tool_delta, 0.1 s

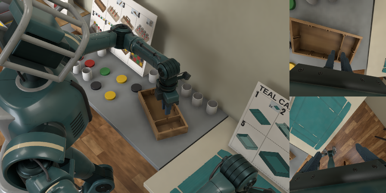R 201 861 399, 0 100 0, 8 0 -100, 110. L 90 1038 913, 0 100 0, 34 -1 -94, 19. Base. Camera 1124, 1 73 69, 100 -1 0

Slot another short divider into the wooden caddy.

R500500500 L485466489501500489500 B500500500
